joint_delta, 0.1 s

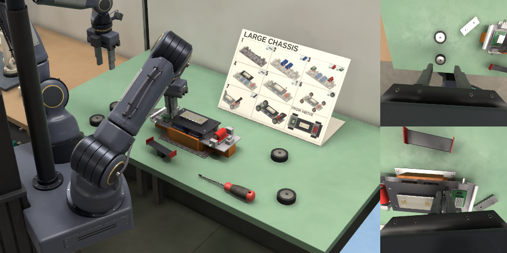R joints -27 57 23 80 -41 68 -144, 441 105 99, 3 -5 -100, -50 86 -6, 8. L joints 1 -8 -9 115 -22 71 19, 310 330 217, 0 0 -100, 37 -93 0, 48. Torso joints 530. Base. Camera -327 -1349 1101, 42 73 -54, 86 -50 -1

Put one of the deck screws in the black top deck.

R501501499503498496501492 B500500500
